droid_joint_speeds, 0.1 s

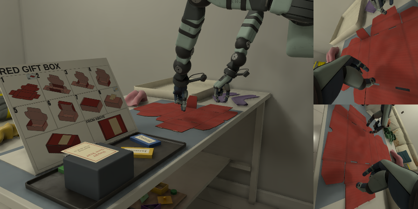R joints 111 28 20 115 6 20 -65, 432 -174 833, -9 -15 -98, 74 65 -16, 13, tips 12 22 105, 13 58 105, 5 36 62, -8 33 56. L joints 104 7 24 86 2 -4 -53, 515 62 826, -15 9 -98, -63 76 17, 13, tips 13 -22 104, 13 -57 105, 5 -36 62, -9 -33 55. Torso joints 785. Base. Camera -48 1101 1123, 54 -81 -23, -83 -56 1

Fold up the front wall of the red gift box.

[-0.13, -0.20, 0.20, -0.86, 0.58, -0.66, 1.11, 0.84, 0.000, 0.000, 0.000, 0.000, 0.000, 0.000, 0.000, 0.000, 0.000, 0.000, 0.000, 0.000, 0.14, 0.07, 0.15, 0.07, 0.82, 0.08, 1.23, 1.00, -0.028, 0.216, 0.079, -0.029, -0.201, 0.078, 0.000, 0.000, 0.030, 0.000, 0.010, 0.031, -0.010, 0.000, 0.000, 0.00]
